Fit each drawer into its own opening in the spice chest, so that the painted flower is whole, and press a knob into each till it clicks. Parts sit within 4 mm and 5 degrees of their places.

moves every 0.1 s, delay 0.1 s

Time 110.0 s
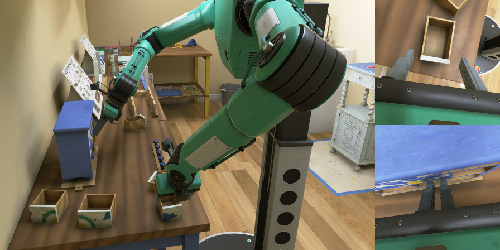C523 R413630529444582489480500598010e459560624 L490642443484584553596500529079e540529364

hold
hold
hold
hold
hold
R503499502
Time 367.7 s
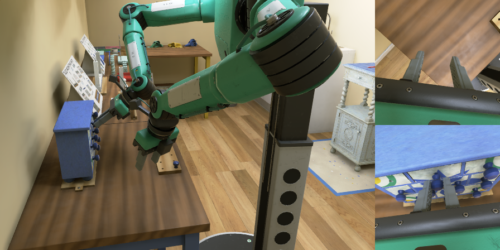C523 R417617520420558483479501598020e445531605 L471616446469590529569500573046e537523364

R498499501
R499499501
R499499501
R498499500
R497500500
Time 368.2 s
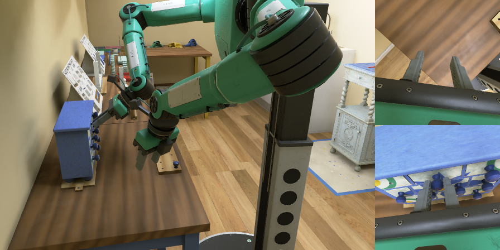C523 R416617520420558482479501598020e445531605 L472616446469590529569500573046e537523364

R497500501
R496499501
R495499500
hold
hold
hold
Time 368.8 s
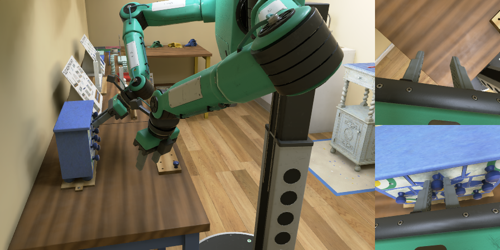C523 R416617520421558483479501598020e445531604 L472615446469590529569500573046e537523364

R495499500500500501500
R496499501
R497499501
R499499501
R500499501
R502499501
R503499502
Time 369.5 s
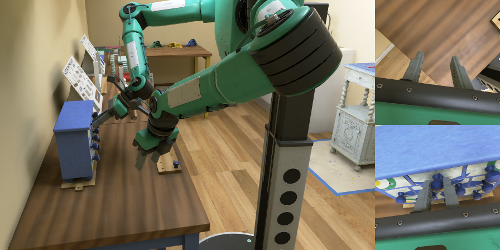C523 R416617520420558483479500598020e445531604 L471616446469590529569500573046e537523364

R504499502e499498497
hold
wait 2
R501500501
hold
hold
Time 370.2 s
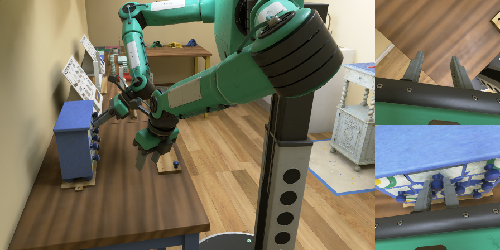C523 R416617520420558483479500598020e444531604 L471616446469590529569500573046e538523364

hold
R501499501
R500499500
R499499500
R499498501
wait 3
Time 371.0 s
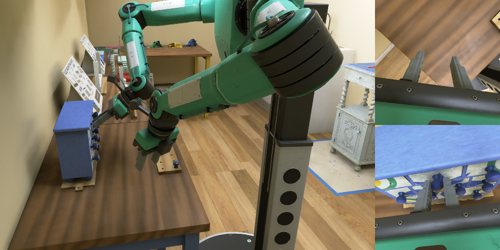C523 R416616520420558483479500598020e444530604 L471616446469590529569500573046e538523364

R501499501500500500516
hold
hold
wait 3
R502499502
R504498503
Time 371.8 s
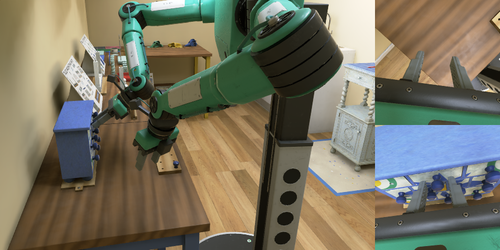C523 R416616520420558483479500598036e444530604 L471616446469590529569500573046e538523364

R508498503
R511498503
R514499502500501498500
R516501502500503495500
R520504502500504493500
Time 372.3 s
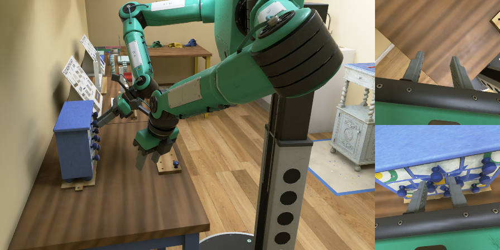C523 R421616521422560484480501598036e444531604 L471616446469590529569500573046e538523364

R521506502500504492500
R521508501500505489500
R521510501500507487500
R521511500500508486500
R522512500500507485500
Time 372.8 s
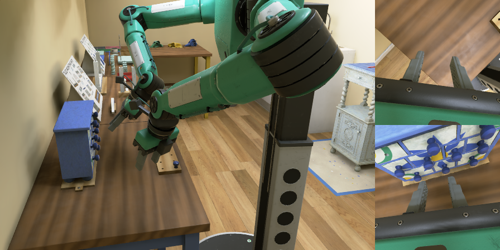C523 R432621521433574491491504600036e445533603 L471616446469590529569500573046e538523364

R522511500499507485500
R522511500500508485500
R522512500500508485500
R522511499500507485500e501506497
R523511500500507485500
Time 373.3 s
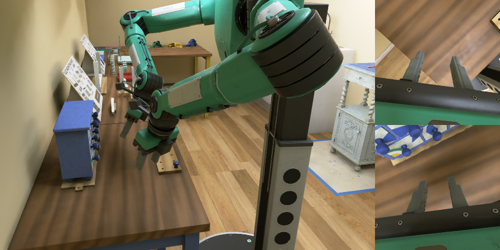C523 R443627520456590499506505600036e445538602 L471616446469590529569500573046e538523364

R523510500500508485500
R522510500499508485500
R522509499498507485500
R522508499497507485500
R522507499497508486500
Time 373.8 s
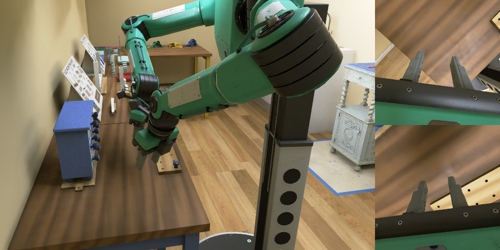C523 R455633519483599501521503598036e447544603 L471616446469590529569500573046e537523364

R522507499496508486500
R522506498495508486500
R522505498494508487500
R522504498493508487500
R522503498493508486500
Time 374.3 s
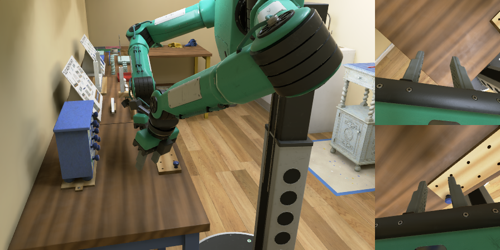C523 R466637517508599493537504593036e450551608 L471616446469590529569500573046e537523364

R522503498494508486500
R522504498494508487500
R521504498493508487500
R521505498493507487500e511514512
R521505498494507487500
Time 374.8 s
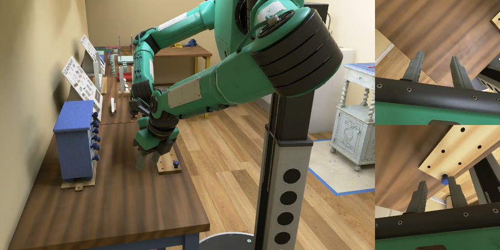C523 R478639516531592478551504586036e456560616 L471616446469590529569500573046e537523364

R520506497495507489500
R517507497495506491500
R515508497496504493500
R513509497497503494500
R509508497
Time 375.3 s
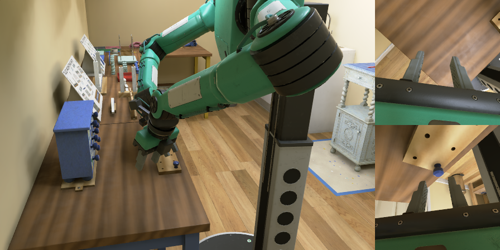C523 R487643514544583466560501580036e462567621 L471616446469590529569500573046e537523364

R506508498499501499500
R505506499
R504504500
R502502500500500500500
hold
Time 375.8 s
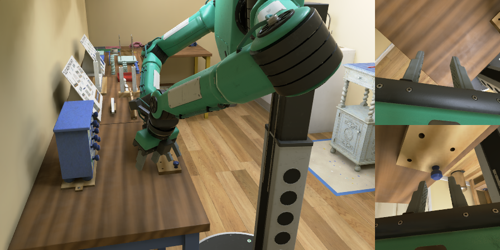C523 R489647512545582465562500579036e464571620 L471616446469590529569500573046e537523364

R500499501
hold
hold
hold
R502501501
R502502500
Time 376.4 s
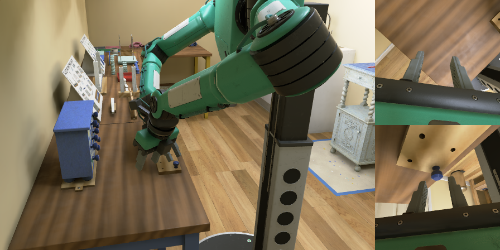C523 R489647512545582465562500579036e464571620 L471616446469590529569500573046e537523364

R502504499
R503506499
R504507500
R504508500
R503507499
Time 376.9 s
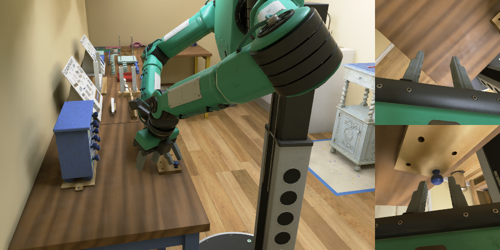C523 R490650511545582465562500579036e465573619 L471616446469590529569500573046e537523364

R502506499
R502504500
R502502500
hold
hold
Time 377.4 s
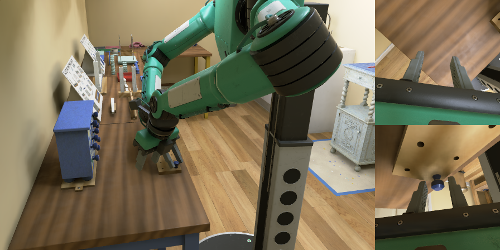C523 R491653511545582465562500579036e466575617 L471616446469590529569500573046e537523364

hold
R501499501500501500494
R501499502
hold
hold
R501500501500499500480
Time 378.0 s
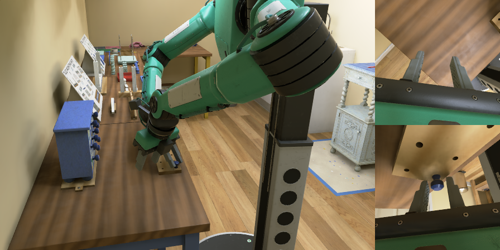C523 R491653511545582464562500578030e466575618 L471616446469590529569500573046e537523364

hold
R501499501500500500500
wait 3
R501498501
R501497501
R501494501
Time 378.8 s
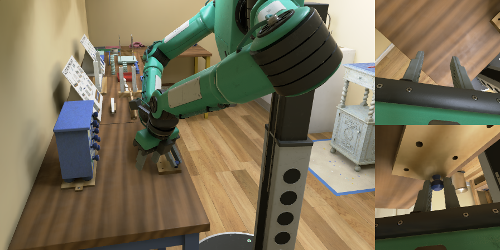C523 R491653511545582465562500579020e466575618 L471616446469590529569500573046e537523364

R500491501
R498489501501499502500e493491498
R496488501501498503500e491489496
R494487500502497505500
R491488499503496507500
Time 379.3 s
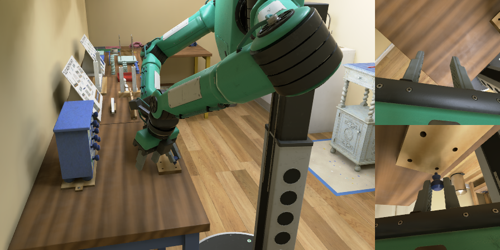C523 R489648511543584467560501580020e463571617 L471616446469590529569500573046e537523364

R487489499505494510500
R485490499505493511500
R483492499506492513500
R481494499506492514500
R480494499506492514500
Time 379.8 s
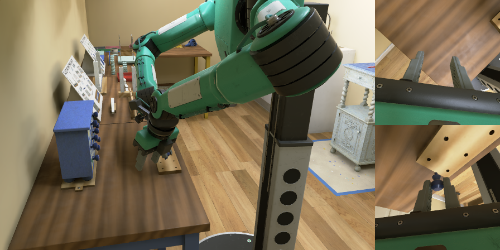C523 R481643510528594480549504587020e456564610 L471616446469590529569500573046e537523364

R480494500507492514500
R481494500507492514500
R480494499506492514500
R480493499506492514500
R480492499506492514500
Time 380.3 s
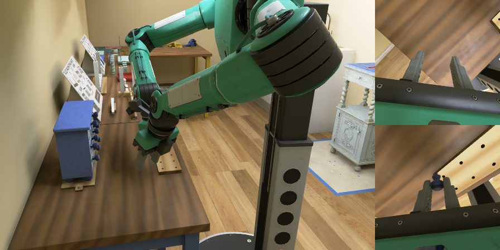C523 R470640509505600494534504594020e450555600 L471616446469590529569500573046e537523364

R480491499505492514500
R480491499504492514500
R481490498503492515500e494483484
R481489498503492515500
R481488497502492515500
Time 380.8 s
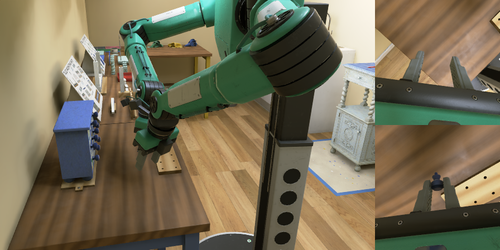C523 R459635508479598501519503598020e447547591 L471616446469590529569500573046e537523364

R480487498501493516500
R480486498500493516500
R481486498500492515500
R481486497500492515500
R481485496500493516500
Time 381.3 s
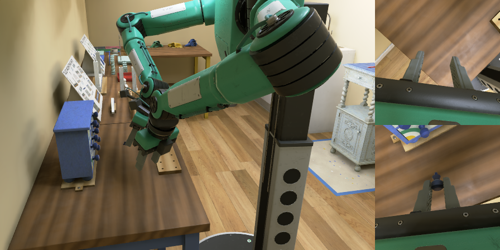C523 R447628506452588498503504600020e445540586 L471616446469590529569500573046e537523364

R482485495499493516500
R482485496500492516500
R483485497500492515500
R483486497500493514500
R483488497500494512500
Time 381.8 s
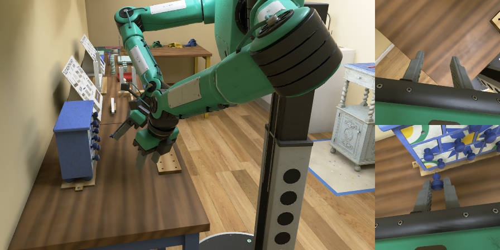C523 R437621504430571490488503599020e444534582 L471616446469590529569500573046e537523364

R484490497500495510500
R485493497500497508500
R486495497500498506500
R487497498e500496497
R490498499499499502500e499495499
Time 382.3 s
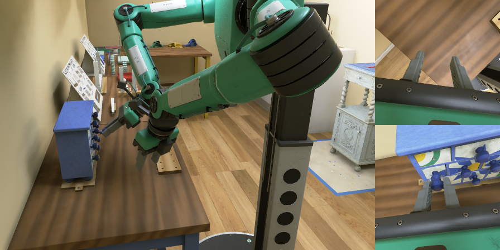C523 R428617501421559485481500598020e443531581 L471616446469590529569500573046e537523364

R493499500
R495500501
R496498501
R498499501
hold
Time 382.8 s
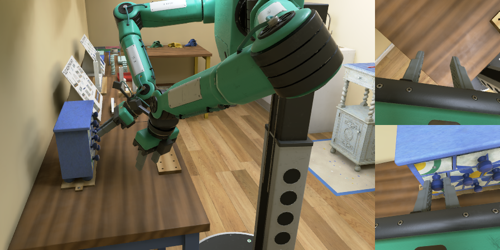C523 R424617501420558484481500598020e443530581 L471616446469590529569500573046e538523364

hold
R501499501
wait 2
R500499501
R500499500
R499499500500499500500
R499498500
R498498500500499500500
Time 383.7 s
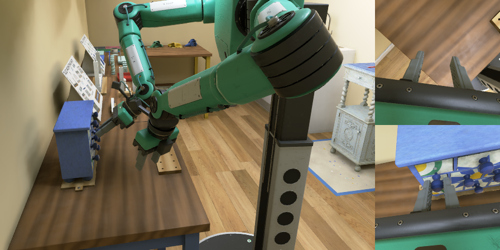C523 R423617501420558484480500598020e443530581 L471616446469590529569500573046e538523364

R498499500
R498499500500499500500
R499499501
R498499501
R498499501
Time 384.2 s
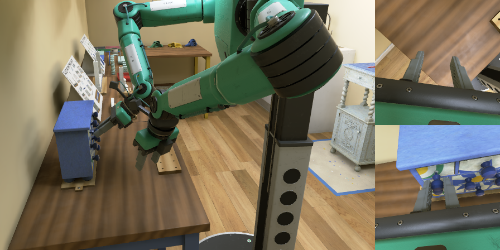C523 R422617500421558482478500598020e443529581 L471616446469590529569500573046e538523364

R498499501
R498499501
R498499500
R498499500
R499499500
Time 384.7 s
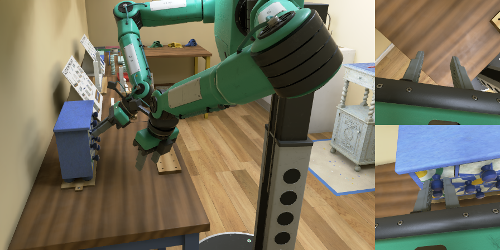C523 R421617500421558483479500598020e443529581 L471616446469590529569500573046e538523364

R499499501
R498498501
hold
R497499500
R497499500
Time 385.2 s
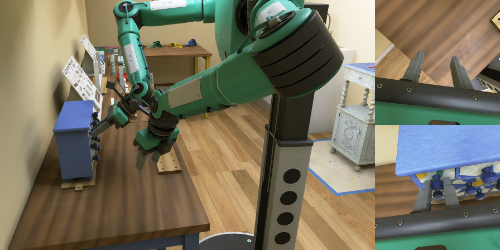C523 R420617500421559483479500598020e443528581 L472616446469590529569500573046e538523364

R496499500
R495499500500500501500
hold
hold
hold
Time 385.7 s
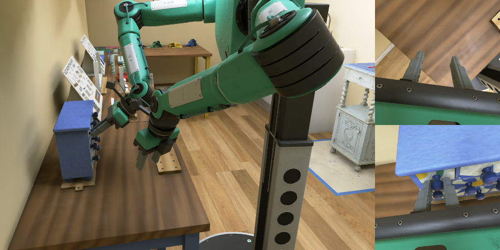C523 R420617500421559483478500598020e443528581 L472615446469590529569500573046e537523364

R496500500
R497500501
R499500501
R501499501
R502499502
R504499502
hold
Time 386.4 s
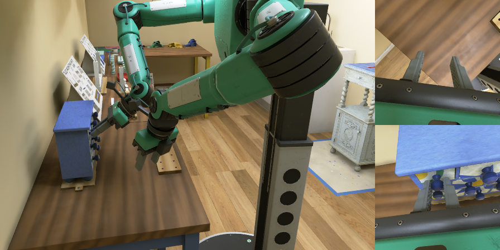C523 R420617500421558483479500598020e443529581 L471616446469590529569500573046e537523364

R504499502
hold
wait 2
R500499501
R500499500
R499499500
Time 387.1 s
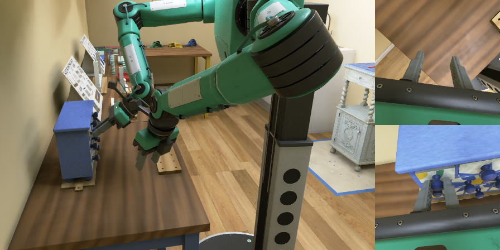C523 R421617500420558483479500598020e443529581 L471616446469590529569500573046e538523364

R499499500
R499499500
R499499500
R499499500
hold
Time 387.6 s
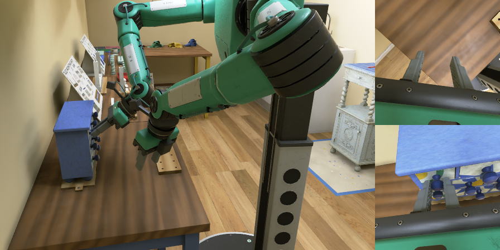C523 R420617500421558483479500598020e443529581 L471616446469590529569500573046e538523364

R499499501
hold
hold
R501499501
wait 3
R501499501500500500516
hold
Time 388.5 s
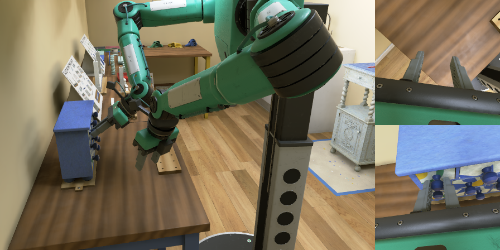C523 R420617500421558483479500598020e443529581 L471616446469590529569500573046e538523364

hold
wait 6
R501499502
hold
hold
hold
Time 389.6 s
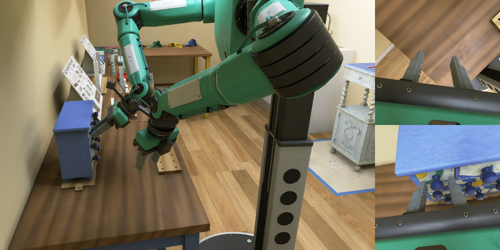C523 R420617500421558483479500598036e443529581 L471616446469590529569500573046e538523364

R502499501
R503498501
R507497502
R510496504500500501507
R513494508499500502500
R515493512499500503520
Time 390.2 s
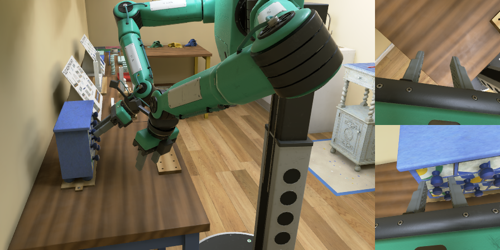C523 R423616501420558483479500598043e443529581 L471616446469590529569500573046e538523364

R517491517499500504500
R519489521499500506520
R520486526498501508500e501511520
R520485529498501509518e501514525
R519486530498500509500e502513523
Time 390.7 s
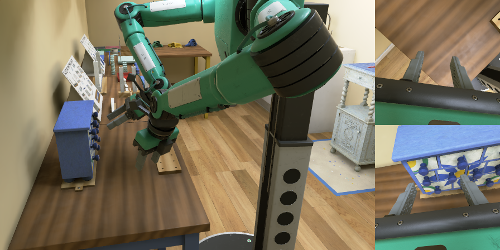C523 R432610511414549482479500598086e443530588 L471616446469590529569500573046e537523364

R517486527498500509511e504517526
R514487523498501508500e506520527
R511491519498501506505e506520525
R508494514499500504500e506516519
R505495509499500503500e504511513
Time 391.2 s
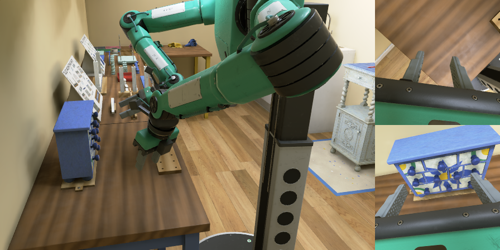C523 R440604523409536481479500598110e445539601 L472616446469590529569500573046e537523364

R503497504e502505506
R501499502500500501500
R501499501
hold
hold
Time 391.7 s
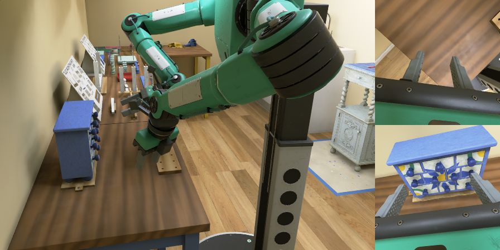C523 R441603525408534480479500598110e447542605 L471616446469590529569500573046e538524364

hold
hold
hold
hold
hold
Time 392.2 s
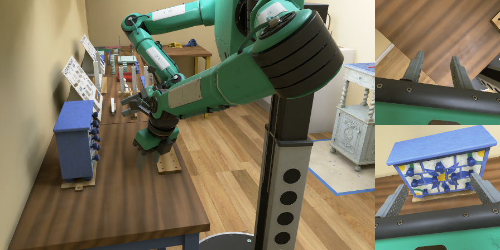C523 R441603525408534480479500598110e447542605 L471616446469590529569500573046e538524364

hold
hold
hold
hold
hold
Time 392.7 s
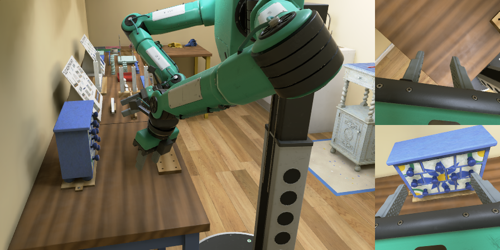C523 R441603525408534480479500598110e447542605 L471616446469590529569500573046e538524364

done
